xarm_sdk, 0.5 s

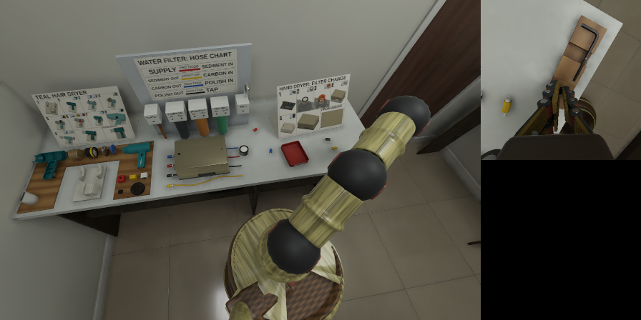R 200 -707 40, 0 0 -100, -100 -9 0, 6. Head -32 59. Camera 31 145 988, 44 -27 -86, -52 -85 0
arm.set_servo_cartesian([199.6, -706.9, 40.4, -180.0, 0.1, -84.8])
arm.set_gripper_position(36)
head.move(-31.6, 58.9)

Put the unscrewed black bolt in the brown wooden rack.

arm.set_servo_cartesian([198.3, -707.2, 34.6, -179.9, 0.1, -84.8])
arm.set_gripper_position(0)
